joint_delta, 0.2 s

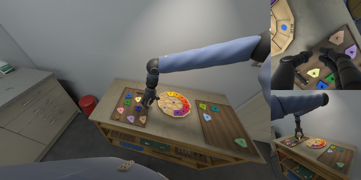R joints 102 11 -110 114 -69 4 45, 596 85 86, 0 0 -100, -83 56 0, 18, tips 0 -21 177, 15 19 178, -15 20 178. Torso joints 707. Base. Camera 134 25 706, 66 25 -70, 35 -94 0

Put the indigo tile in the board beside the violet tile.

R494473504484501501597499t500499500i500500500m500500500 T503
